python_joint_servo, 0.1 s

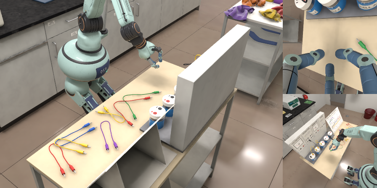R joints 29 12 114 55 52 60, 451 -86 167, 38 45 -81, -46 -66 -59, 25, tips 0 -20 147, 18 10 147, -18 10 147. Torso joints 205. Base. Camera 1004 -1303 984, -37 70 -61, 88 48 2
arm.servo_j([0.501, 0.201, 1.990, 0.963, 0.905, 1.048])
arm.gripper.move(0.025)
arm.move_thumb(0.000, -0.020, 0.147)
arm.move_index(0.018, 0.010, 0.147)
arm.move_middle(-0.018, 0.010, 0.147)
torso.move(0.205)
base.move(0.000, 0.000, 0.000)

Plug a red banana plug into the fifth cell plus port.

arm.servo_j([0.567, 0.208, 2.037, 1.070, 0.867, 1.018])
arm.gripper.move(0.024)
